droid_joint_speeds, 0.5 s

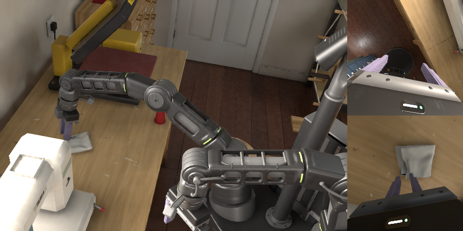R joints 56 39 2 49 -9 69 131, 406 -739 33, 12 -7 -99, 11 99 -5, 30. L joints -70 22 -32 93 -4 81 40, 389 -42 223, 0 0 -100, 0 -100 0, 110. Torso joints 533. Camera 857 376 1126, -52 -58 -63, -80 59 11

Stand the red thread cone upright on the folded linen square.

[0.04, -0.41, -0.01, 0.47, -0.05, -0.09, -0.28, 0.42, 0.00, 0.00, 0.00, 0.00, 0.00, 0.00, 0.00, 0.00, 0.000]
